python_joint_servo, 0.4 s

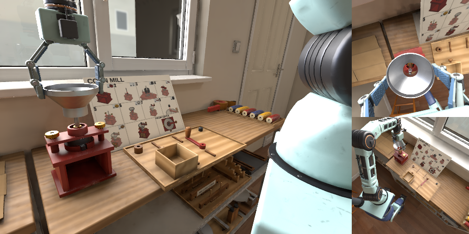R joints -18 31 -16 86 9 65 17, 567 66 256, 0 0 -100, -28 -96 0, 122. Torso joints 329. Base. Camera 101 312 358, 49 -81 -32, -84 -53 5
arm.servo_j([-0.316, 0.542, -0.278, 1.494, 0.157, 1.128, 0.294])
arm.gripper.move(0.122)
torso.move(0.329)
base.move(0.000, 0.000, 0.000)

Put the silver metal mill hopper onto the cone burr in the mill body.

arm.servo_j([-0.311, 0.564, -0.271, 1.529, 0.164, 1.069, 0.286])
arm.gripper.move(0.113)
